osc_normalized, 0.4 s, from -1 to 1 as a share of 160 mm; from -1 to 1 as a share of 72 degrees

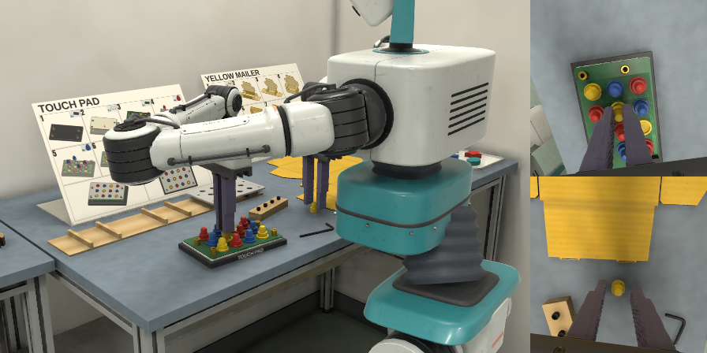R 335 -128 847, 0 0 -100, -97 23 0, 34. L 354 171 875, 0 0 -100, 97 -23 0, 12. Base. Camera -446 1027 1354, 60 -74 -30, -78 -63 0

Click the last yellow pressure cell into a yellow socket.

[0.000, 0.000, -0.003, 0.000, 0.000, 0.000, 0.46, -0.006, -0.006, -0.022, 0.000, 0.000, 0.000, 1.00, 0.000, 0.000, 0.000]
